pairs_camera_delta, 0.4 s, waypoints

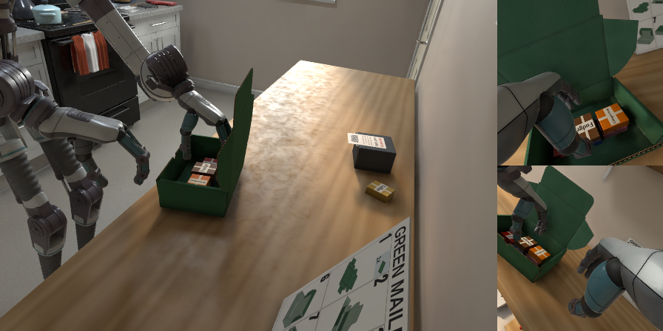R -262 21 720, 19 83 52, 98 -19 -6, 59, tips 21 18 153, 30 98 155, 6 98 155. L -114 -27 942, -7 95 31, -98 -11 13, 81, tips 21 -7 153, 30 -109 155, 6 -109 155. Base. Camera 1416, 7 -85 -52

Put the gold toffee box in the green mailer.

R: position x=+0 y=+0 z=+1 grip=+1 thumb thumb_x=+0 thumb_y=-1 thumb_z=+0 index index_x=+0 index_y=+0 index_z=+0 middle middle_x=-1 middle_y=+0 middle_z=+0 | L: position x=-4 y=-62 z=+37 rotation rx=+0.1 ry=+0.0 rz=+0.2 grip=+6 thumb thumb_x=+0 thumb_y=+3 thumb_z=+0 index index_x=+0 index_y=-3 index_z=+0 middle middle_x=+0 middle_y=-3 middle_z=+0 | base forward=+1 left=+0 turn_left=+0.0
